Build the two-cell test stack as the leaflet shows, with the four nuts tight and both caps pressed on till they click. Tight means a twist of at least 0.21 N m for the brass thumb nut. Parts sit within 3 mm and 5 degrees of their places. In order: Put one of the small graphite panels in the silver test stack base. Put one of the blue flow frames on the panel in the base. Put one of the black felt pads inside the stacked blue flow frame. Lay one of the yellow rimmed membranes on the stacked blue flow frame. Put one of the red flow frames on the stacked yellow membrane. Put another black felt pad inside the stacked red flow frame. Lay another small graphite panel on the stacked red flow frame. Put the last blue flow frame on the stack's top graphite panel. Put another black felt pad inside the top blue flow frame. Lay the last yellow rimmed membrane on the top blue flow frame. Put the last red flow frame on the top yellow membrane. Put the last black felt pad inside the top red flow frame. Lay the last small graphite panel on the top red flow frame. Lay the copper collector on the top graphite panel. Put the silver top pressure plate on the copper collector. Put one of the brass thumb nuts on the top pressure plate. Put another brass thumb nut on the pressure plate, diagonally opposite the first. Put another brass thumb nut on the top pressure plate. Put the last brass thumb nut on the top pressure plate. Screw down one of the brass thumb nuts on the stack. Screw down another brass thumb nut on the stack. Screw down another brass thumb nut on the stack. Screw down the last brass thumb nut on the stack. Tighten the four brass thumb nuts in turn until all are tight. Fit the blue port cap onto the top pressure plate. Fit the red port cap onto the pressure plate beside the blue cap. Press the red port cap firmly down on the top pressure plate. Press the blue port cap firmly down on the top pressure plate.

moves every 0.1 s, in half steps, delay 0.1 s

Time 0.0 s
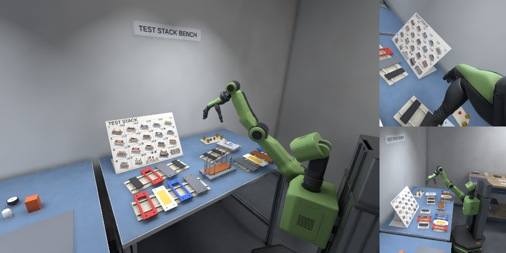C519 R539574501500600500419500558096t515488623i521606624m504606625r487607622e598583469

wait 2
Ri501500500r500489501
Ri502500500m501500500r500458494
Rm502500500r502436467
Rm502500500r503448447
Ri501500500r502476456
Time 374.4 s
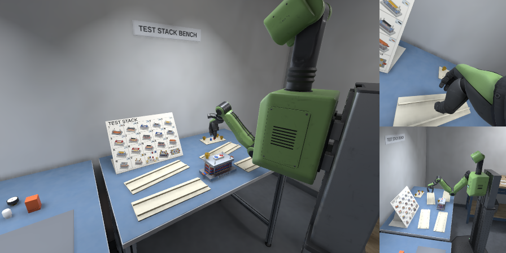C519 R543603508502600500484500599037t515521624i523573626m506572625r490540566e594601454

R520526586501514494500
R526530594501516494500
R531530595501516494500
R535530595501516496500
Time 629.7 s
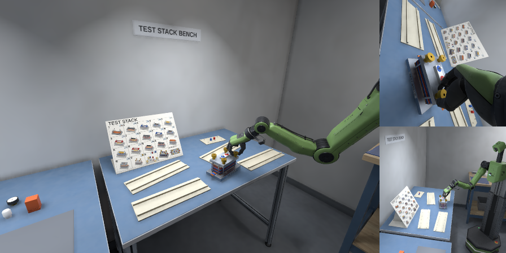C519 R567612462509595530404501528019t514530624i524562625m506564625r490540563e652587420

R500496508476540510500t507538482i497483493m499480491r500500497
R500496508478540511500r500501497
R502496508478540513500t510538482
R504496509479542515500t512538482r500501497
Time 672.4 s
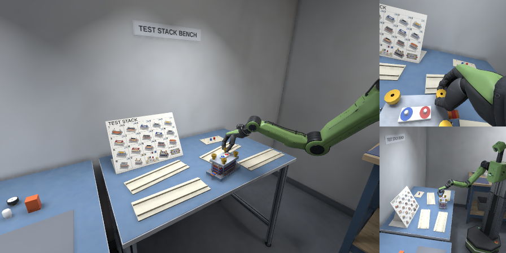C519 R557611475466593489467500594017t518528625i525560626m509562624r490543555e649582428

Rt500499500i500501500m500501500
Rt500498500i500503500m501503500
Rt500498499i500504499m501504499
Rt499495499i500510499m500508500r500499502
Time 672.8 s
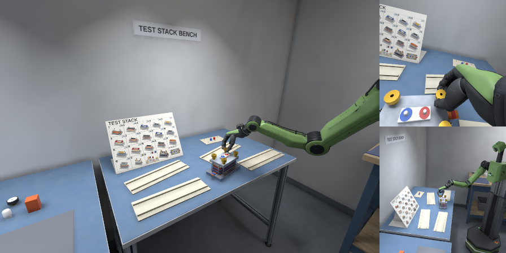C519 R557611475466593488467500594023t518525625i525562626m509564624r490543555e649582428

Rt498494499i499510499m498509500r500499505
Rt498497500i499507500m497505501r500499506
Rt498500500r500499505
Rr500499505
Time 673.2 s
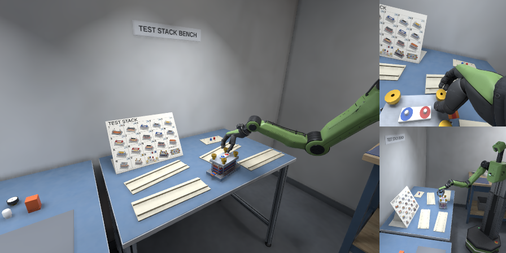C519 R557611475466593488467500594037t516520624i525572625m507572625r490542561e649582428

R500498500i499500500r500498504
R500496500r500499503
R500488500r500499502
R500478500500500498500
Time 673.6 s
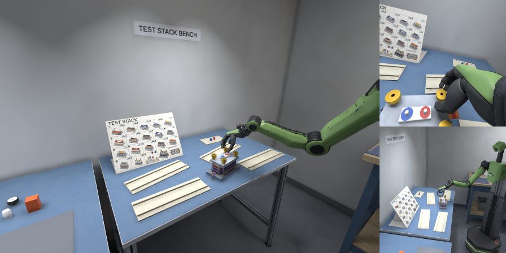C519 R557611475466593488467500594036t516521624i524572625m507572625r490540565e649582428

R503470495506490492500
R507470484517472484500
R511476477526458478500
R514488474529452475500
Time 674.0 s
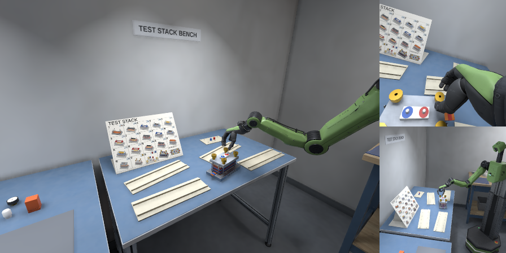C519 R558605473475597493454495589036t515521624i524572625m507572625r490540566e648581428

R514496472528450473500
R514500472528450473500
R514500472529448475500
R515502470529448475500
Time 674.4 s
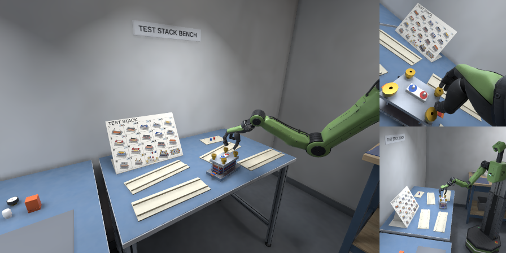C519 R562604468495599509424490564036t515521624i524572625m507572625r490540566e650583425

R516504472529450475500
R516504472529450475500
R515514476524456478500
R508528484517470486500
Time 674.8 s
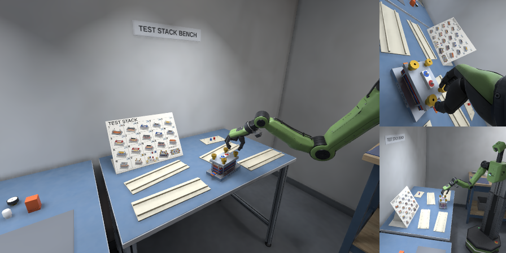C519 R566604463505595531405496530036t515521624i524572625m507572625r490540566e652586421

R504536491508484492500
R501530496
R500518498
R500508498500500500500
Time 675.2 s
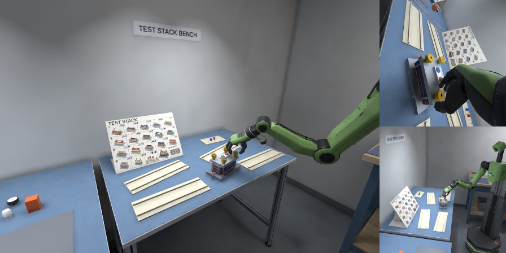C519 R567611462507593537402500519036t515521624i524572625m507572625r490540566e654588419

hold
hold
hold
R500502502t500508500i500493500m500492500
R500502502500502498500t500511500i500489500m500489500
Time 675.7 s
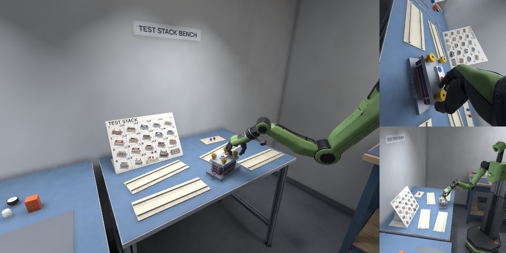C519 R567611462506593537402499519033t515523624i524571625m507570625r490540566e654588419

R500502502498502499500t500511500i500489500m500488500
R499498502498502500500t499505500i500493500m500495500
R500500500t500507498i500498499m499497498
R500500502498502500500t502523492i498491497m499490495r500500498
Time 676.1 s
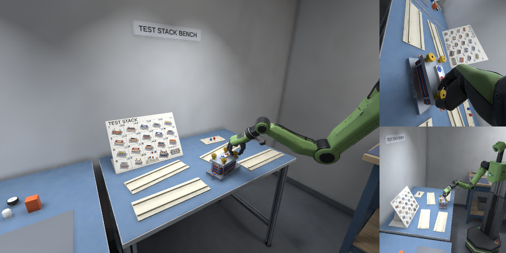C519 R567611462507593536402500520021t515527625i524563626m507564626r490540566e653587419

R500500502494508501500t504536483i497485493m499483491r500500497
R499498502490514502500t504539481i497482492m499481490
R499498504485524506500t504539481i497480492m498479490r500500497
R499496506480534509500i497481493r500500497
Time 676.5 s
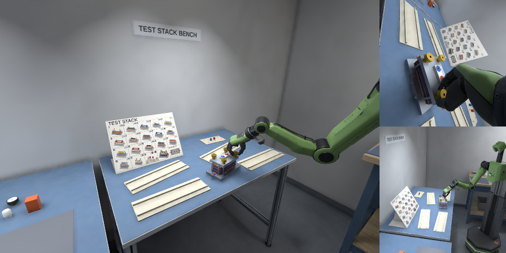C519 R567612462509596528405500531018t515530624i524561625m506563625r490540563e652587420

R500496508476540512500i497482493
R500496510476542512500m503481491r500500497
R500496510478542513500
R502496508479542515500t509538482r500501497
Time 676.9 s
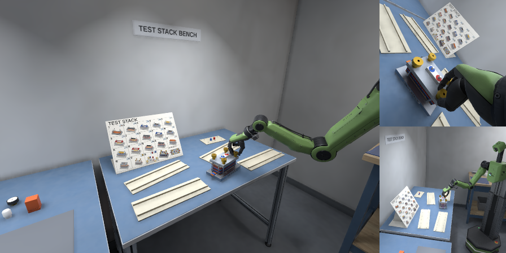C519 R567612462506599508418500557016t512530624i525561625m505562625r490540559e651585422

R502496508479542517500
R504498507482540519500
R505498505482540521500t512539481r500501498
R506498507483540523500
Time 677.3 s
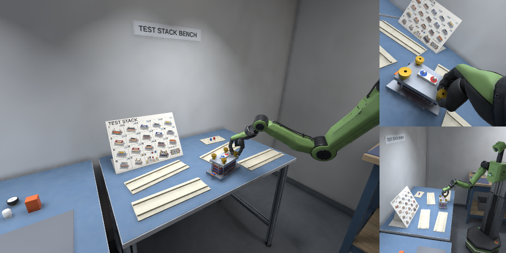C519 R567611462492600494438500579016t508531623i525560625m507563624r490541557e654586423

R507500504484538526500t516539481i495482492r500501499
R507500503486536528500
R507502503487528524500t518538481r500501500
R504502501492520518500
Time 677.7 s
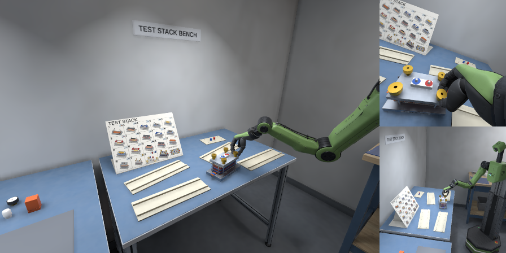C519 R568611463472595488460500592015t506532623i524561625m508563625r490542556e659587423

R502502501495510512500t521538481i496481492
R502500501
Rt522538481i496480491m497480490
R500500502500502500500
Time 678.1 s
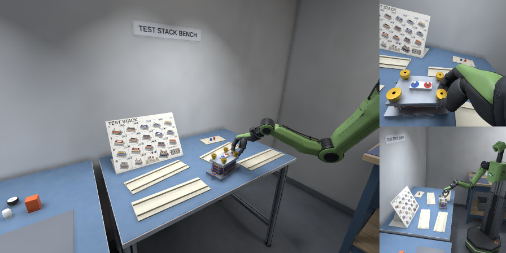C519 R568611463467593487464500593015t507532623i525561625m508563625r490543556e661588423

Rt516530488i496484493m497484493
Rt506511497i498495498m499494498
Rt499500500i499501500m500501500
Rt500498500i500502500m501502500
Rt500497500i500503500m501503500
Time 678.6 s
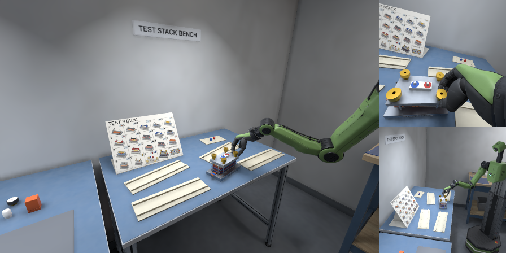C519 R568611463467593487464500593018t506530623i525563625m508564625r490543556e661588423

Rt501497500i500504500m501504500
Rt505491500i500509500m500508500r500498504
Rt507493501i499507500m499506500r500497506
Rt507495501m498503500r500497507
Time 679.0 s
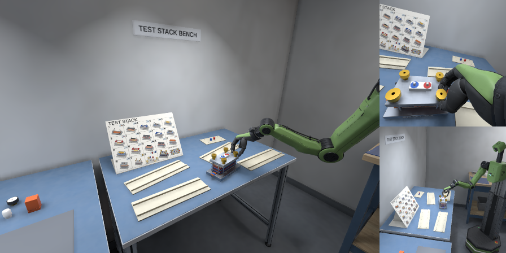C519 R568611463466593487464500593031t509524623i525570625m508570625r490542558e661588423

Rt504499501r500499506
Rm499500500
R500498500t501501500
R500494500r500501501
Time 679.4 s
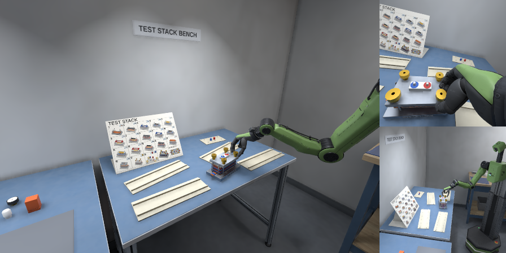C519 R568611463466593487464500593036t514521624i524572625m507572625r490540565e661588424

R500482500500500498500
R497472497503496495500t501500500r500500501
R485470487512478489500
R474474477521460485500
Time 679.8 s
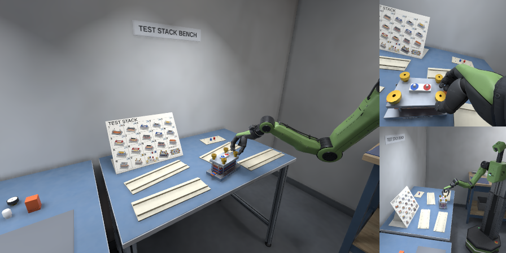C519 R568607463469594488461499592035t515522624i524572625m507572625r490540566e658587424

R466482471524450482500
R465492467526446481500
R465496467528446481500
R467498467529446483500
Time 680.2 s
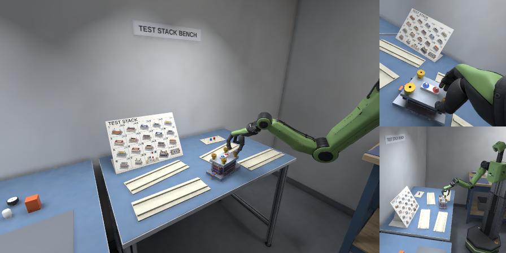C519 R561604457485599498430491570035t515522624i524572625m507572625r490540566e651586419

R467500465529446483500
R467500465531444482500
R467500465531446484500
R469504464531446484500
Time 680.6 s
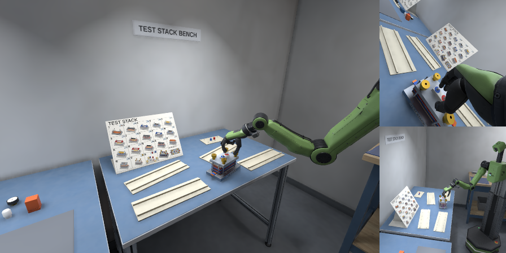C519 R555604451495598517406490534035t515522624i524572625m507572625r490540566e644586413

R469504464531446484500
R471508466529448485500
R479520474522462489500
R488532484513476493500
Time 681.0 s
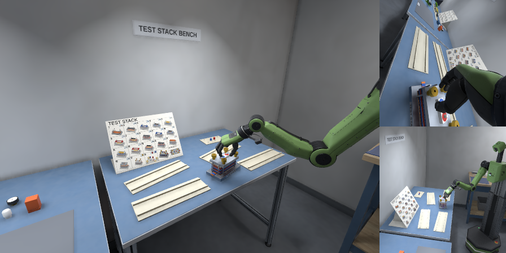C519 R548605444496593537400497495035t515522624i524572625m507572625r490540566e639585408

R494532491505488497500
R497524497502496500500
R500514498
hold
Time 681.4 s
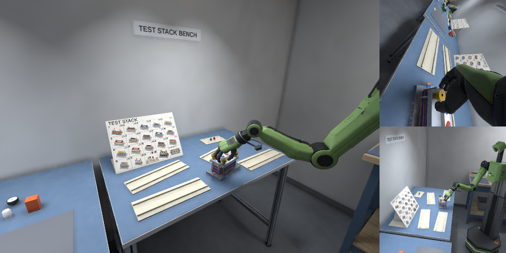C519 R547611443495591541401500487035t515522624i524572625m507572625r490540566e639585406

hold
hold
Rt500508500i500492500m500492500
Rt500511500i500488500m500488500
R502498500498502500500t500511500i500488500m500488500
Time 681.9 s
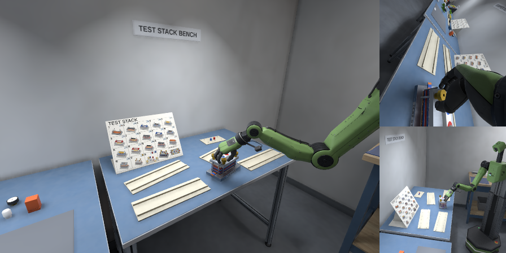C519 R547611443495591541401500487025t515526624i524566626m507566625r490540566e639585406

Rt500502499i500498499m500500499
R500500502t502516494i499495497m499494496r500500498
R500500502498502500500t503531487i497488494m499487492r500500497
R498498500494508499500t504537483i497483493m499483492
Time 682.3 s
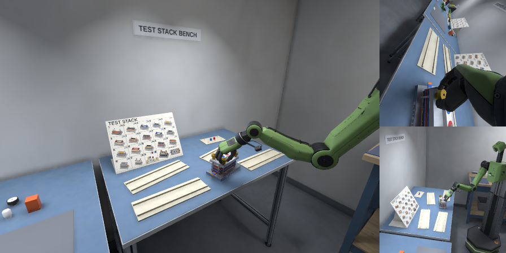C519 R548612443495592539401500489020t516529623i524563625m506564624r490540565e640585406

R499496502490514500500t503531487i498485495m499485493r500500497
R497496505482522500500t502525491i498487496m499487495r500500497
R495496505473532500500i498488496
R497496507472538503500t504529488i498487495m499485494r500500497
